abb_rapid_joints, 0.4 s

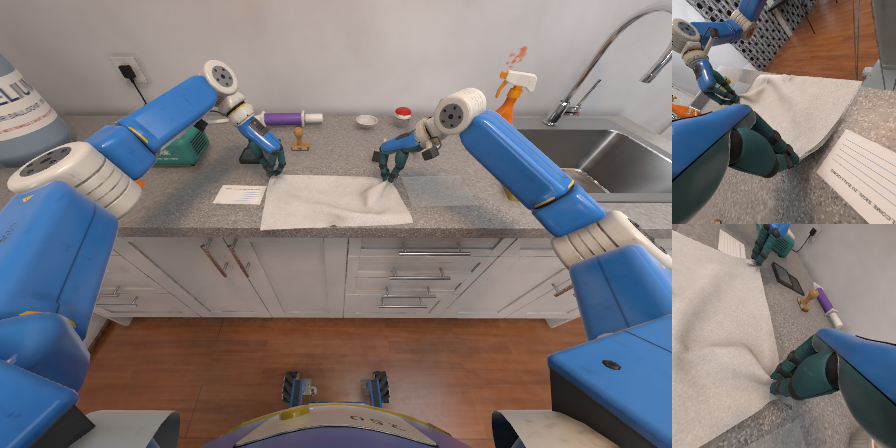R joints 54 50 -33 94 75 -75 -4, 627 -144 952, 0 1 -100, 68 74 0, 0, tips 15 42 125, 22 53 126, 5 52 126. L joints 77 45 -57 55 115 -94 -82, 642 177 956, 1 5 -100, 32 95 5, 0, tips 12 -46 123, 21 -43 123, 4 -52 128. Torso joints 538. Base. Head 0 49. Camera 133 0 1325, 66 0 -75, 0 -100 0
T_ROB_R: MoveAbsJ [54.3,50.2,-33.0,94.4,75.4,-74.7,-4.0], vmax, fine, tool0;
T_ROB_R: g_MoveTo 0.0;
T_ROB_R: Set_thumb [14.7,41.5,125.2];
T_ROB_R: Set_index [22.0,53.0,126.1];
T_ROB_R: Set_middle [4.7,51.8,125.7];
T_ROB_L: MoveAbsJ [76.5,45.5,-57.0,54.9,114.8,-93.7,-81.9], vmax, fine, tool0;
T_ROB_L: g_MoveTo 0.0;
T_ROB_L: Set_thumb [12.0,-45.9,123.1];
T_ROB_L: Set_index [21.3,-43.1,123.1];
T_ROB_L: Set_middle [4.4,-51.9,127.7];
Set_torso [537.6];
Set_base [0.0,0.0,0.0];
Set_head [0.0,48.7];

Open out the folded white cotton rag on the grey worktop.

T_ROB_R: MoveAbsJ [55.2,47.4,-34.3,88.0,74.4,-72.7,-8.0], vmax, fine, tool0;
T_ROB_R: Set_thumb [18.8,73.0,110.6];
T_ROB_R: Set_index [18.9,31.6,116.0];
T_ROB_R: Set_middle [5.0,41.5,119.8];
T_ROB_L: MoveAbsJ [78.3,38.8,-58.0,41.3,112.5,-94.7,-89.2], vmax, fine, tool0;
T_ROB_L: Set_thumb [18.8,-71.7,109.9];
T_ROB_L: Set_index [18.7,-29.2,115.8];
T_ROB_L: Set_middle [4.7,-36.6,119.6];
Set_base [0.0,0.1,0.0];
